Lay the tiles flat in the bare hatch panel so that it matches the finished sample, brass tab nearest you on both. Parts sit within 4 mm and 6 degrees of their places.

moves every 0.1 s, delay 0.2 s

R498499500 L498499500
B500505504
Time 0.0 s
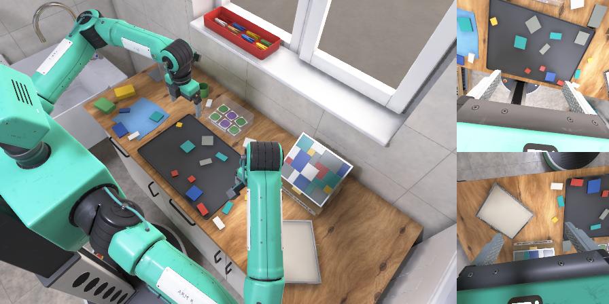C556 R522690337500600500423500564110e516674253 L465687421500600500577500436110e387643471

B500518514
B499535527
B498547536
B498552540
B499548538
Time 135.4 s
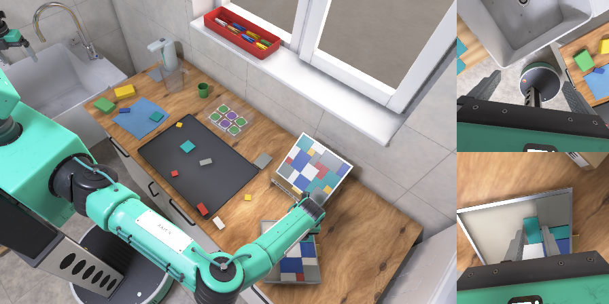C556 R563760334500600500600500500032e497670278 L288693491500600500600500509110e217674443

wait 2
R499493500
R497487501
R490480508
R481477517500500500504
R470480527
R463486533500501500500e499502497
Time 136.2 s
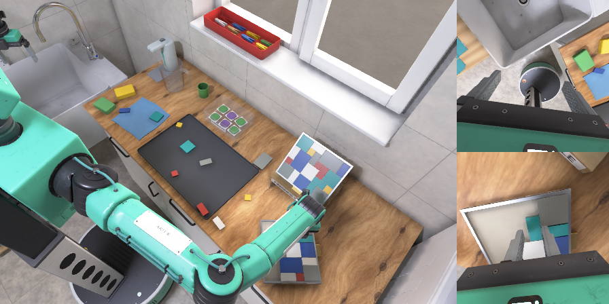C556 R561755336500600500600500500032e496668276 L288693491500600500600500509110e217674443

R460492536
R460496537500501500500
R459501535
R460503535
R460506536
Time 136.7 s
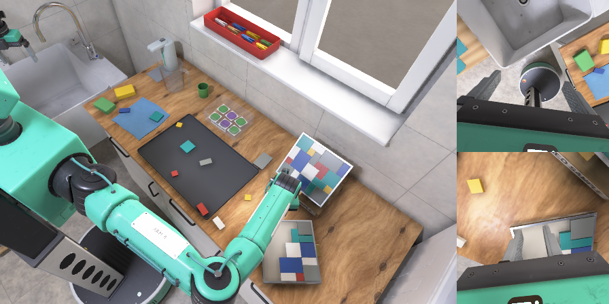C556 R542750354501600500600499498036e496669277 L288693491500600500600500509110e217674443

R461510534500501501500
R467517529
R475522522
R486521512
R495515504
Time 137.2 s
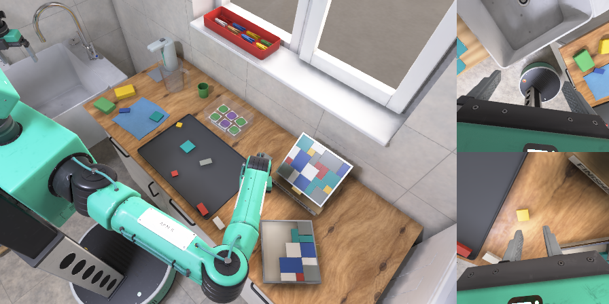C556 R523756371500600500600500497036e502673285 L288694492500600500600500509110e217674443

R499507500
hold
hold
hold
R501502500500501499500
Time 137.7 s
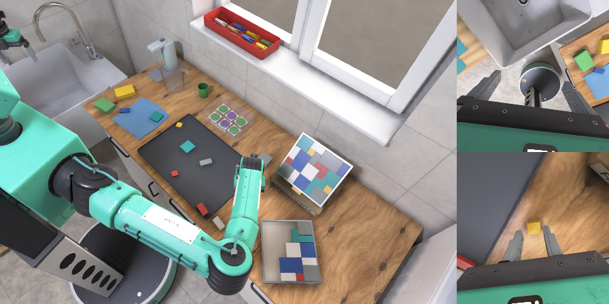C556 R521761373500600500600500497036e503675287 L288693491500600500600500509110e217674443

R502505500500503499500
R501507500500503500500
R500507499
R500506499500501500500
R500505499
hold
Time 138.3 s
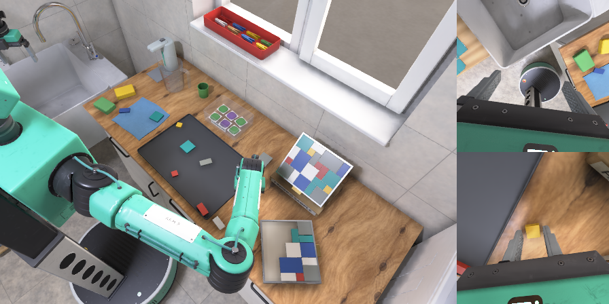C556 R522765373500600500600500494036e503675289 L288693491500600500600500509110e217674443

hold
hold
R499499499500500500484
hold
hold
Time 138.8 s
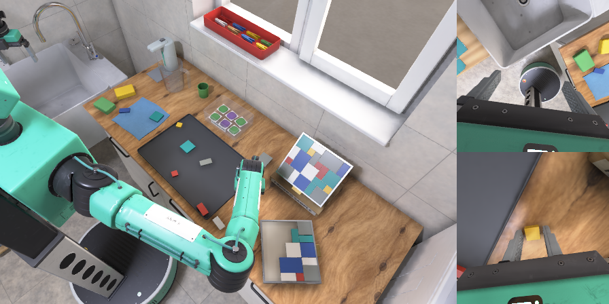C556 R522766373500600500600500493030e503676289 L288693491500600500600500509110e217674443

R500499500
hold
hold
hold
R499494499
R501488498
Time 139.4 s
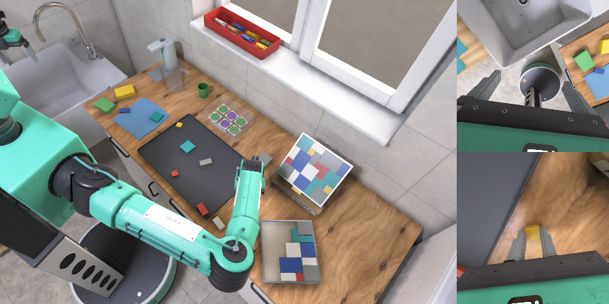C556 R522766373500600499600500493025e503676289 L288693491500600500600500509110e217674443

R507480494
R515475489500499500500
R525475481
R533480475500498500500
R537485473
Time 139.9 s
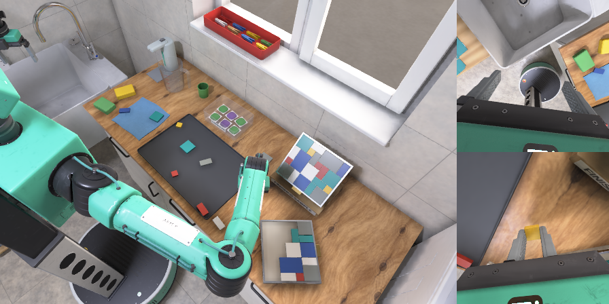C556 R528756369500600499600500494025e501673284 L288693491500600500600500509110e217674443

R539488472500498500500
R539491471
R539494471500499500500
R539498471500499499500
R539503472500498499500
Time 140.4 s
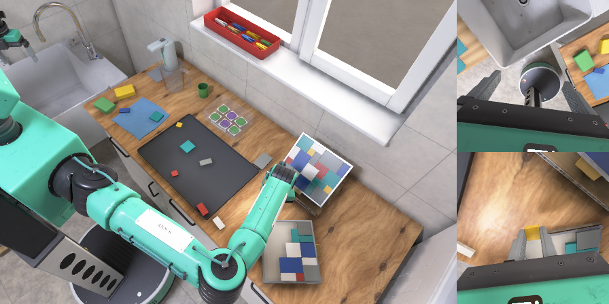C556 R548751355499600500600501497025e499670280 L288693491500600500600500509110e217674443

R532511476
R524517482500499500500
R513517490
R504513496
R499506499
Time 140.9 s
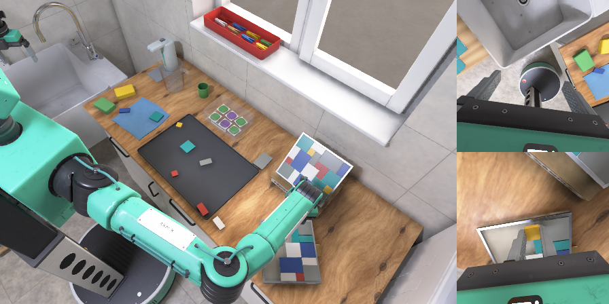C556 R563757344499600500600501499025e500671283 L288693491500600500600500509110e217674443

hold
hold
hold
hold
R500501499
R500502499
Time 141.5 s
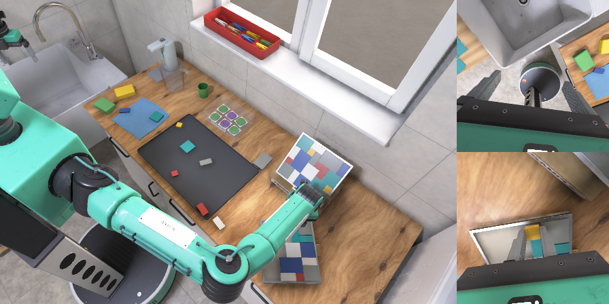C556 R563759344500600500600500499025e500672283 L288693491500600500600500509110e217674443

R500503499
R499502499
R499501499
R499501499
hold
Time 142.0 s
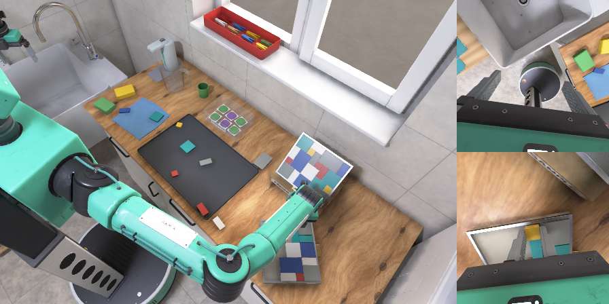C556 R563760344500600500600500499025e500672283 L288693491500600500600500509110e217674443

hold
R500499499
hold
hold
R500499500
hold
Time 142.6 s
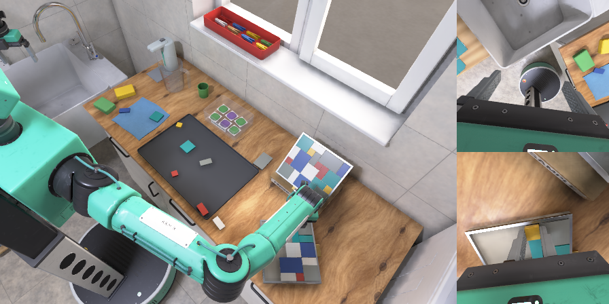C556 R563760344500600500600500499025e501672283 L288693491500600500600500509110e217674443

hold
hold
hold
hold
R499499499500500499514
R499499499500500499507
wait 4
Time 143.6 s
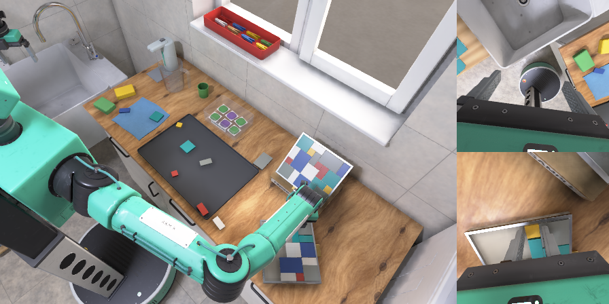C556 R563760344500600500600500499032e500672283 L288693491500600500600500509110e217674443

R499493500
R496487502
R488482509500499500500
R478480518500498500500
R467482527500495500500
R461486532500493500504
R458491534500491501500
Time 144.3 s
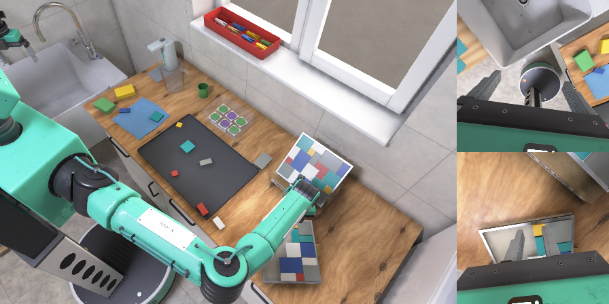C556 R557753349501600500600499501032e499670281 L288693491500600500600500509110e217674443

R458493534500490501504
R458494535500490500500
R457495535500490500504
R457496535501490501500
R457498535501490501504
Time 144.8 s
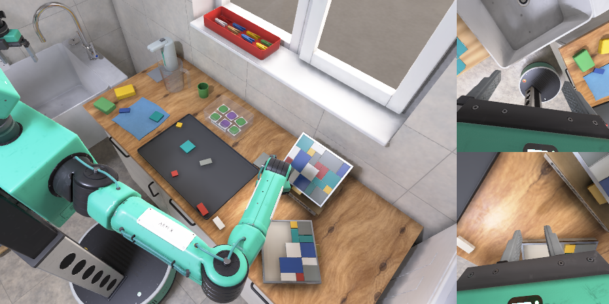C556 R536749367501600499598499518044e501672284 L288693491500600500600500509110e217674443

R456498535500490500500
R456498536500490500504
R457498535500490500500
R458499534500490501504e512513532
R458500534500490501500e512513535
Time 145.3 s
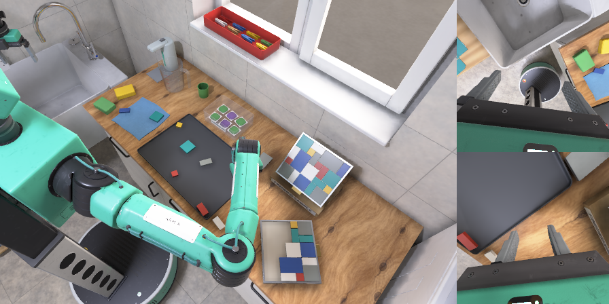C556 R514748386501600500594500535052e506679296 L288693491500600500600500509110e217674443

R458500535500490500504
R457501535500490500500
R457501535500490500500
R458503534501490500500
R458503534501490500500
